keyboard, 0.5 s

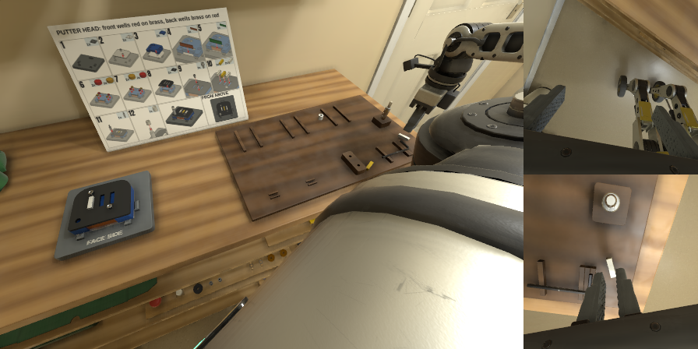R 413 373 476, 0 100 0, 73 0 69, 15. L -434 206 -117, 0 100 0, 77 0 64, 110. Base. Head -44 51. Camera 430, 0 78 63, 100 0 0

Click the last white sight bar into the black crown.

R> d1 f7
